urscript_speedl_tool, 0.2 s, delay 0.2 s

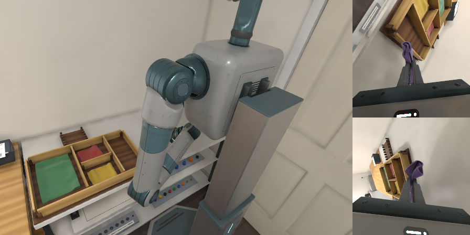R -46 720 957, -68 67 -29, 69 72 5, 8. L -36 720 814, -69 63 36, -69 -72 -5, 8. Base. Camera 855, 7 56 83, 99 -12 0

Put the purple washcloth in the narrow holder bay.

speedl(in_tool([0.012, -0.060, 0.050, -0.07, -0.17, -0.16]), a=5) # right
rq_move(243) # right
speedl(in_tool([0.011, 0.031, 0.022, -0.04, 0.17, -0.17]), a=5) # left
rq_move(241) # left
set_base([0.000, 0.000, 0.00])
